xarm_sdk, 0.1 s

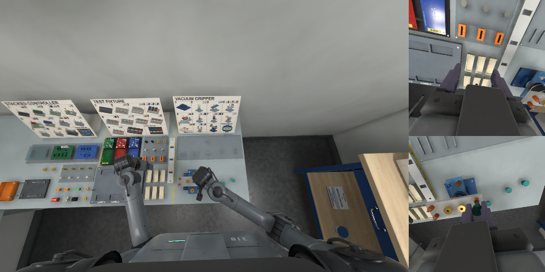R 228 7 183, 0 0 -100, 0 -100 0, 22. L 299 349 155, 0 0 -100, 0 -100 0, 71. Base. Camera 212 -2 980, 31 -1 -95, -3 -100 0
right.set_servo_cartesian([228.3, 7.0, 182.5, -179.9, 0.1, 0.0])
right.set_gripper_position(197)
left.set_servo_cartesian([298.7, 348.9, 155.1, 179.9, -0.1, 0.0])
left.set_gripper_position(639)
base.move(0.0, 0.0, 0.0)

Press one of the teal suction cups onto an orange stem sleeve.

right.set_servo_cartesian([229.2, 6.9, 177.5, -180.0, 0.0, 0.1])
right.set_gripper_position(111)
left.set_servo_cartesian([298.6, 348.9, 154.8, 179.9, -0.1, 0.0])
base.move(0.1, -0.1, 0.0)
